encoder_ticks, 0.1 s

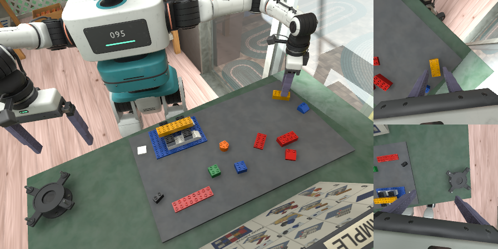R joints 121 29 -103 81 -64 97 -129, 495 -154 237, 0 0 -100, 0 -100 0, 128. L joints 111 113 -103 108 85 -98 -118, 252 574 56, 0 0 -100, -92 40 0, 48. Torso joints 348. Base. Camera 895 176 718, -64 0 -77, 13 99 -10
3423,2377,877,2974,1320,3147,580,128,3306,3330,879,3280,3012,929,711,48,348,0,0,2048

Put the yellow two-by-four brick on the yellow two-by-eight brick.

3422,2377,877,2974,1320,3147,581,128,3297,3329,860,3279,3007,956,713,48,348,0,0,2048
